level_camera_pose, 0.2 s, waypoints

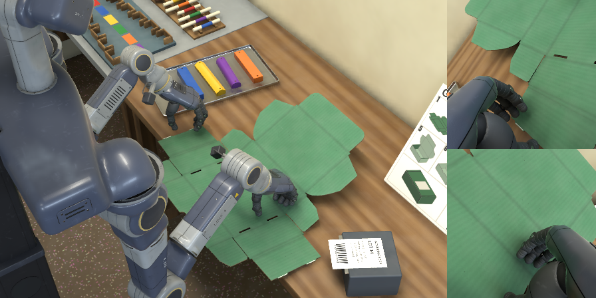R 68 1236 1054, -4 100 -4, 71 5 70, 50, tips 15 14 124, 21 79 125, 4 79 125, -12 80 122, -27 82 109. L -139 1214 1312, -5 100 0, -100 -5 -5, 40, tips 15 -19 125, 21 -75 126, 4 -74 125, -12 -75 122, -28 -77 109. Base. Camera 1259, -2 70 71, 100 3 0
R517809513496600496571505570050t500500500i500500500m500500500r500500500l500500500 L465804578495600500400495495040t500500500i500500500m500500500r500500500l500500500 B500500500

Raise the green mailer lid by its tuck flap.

R516808513496600496571505570051i500501500m499502501l500500501 Ll500499500
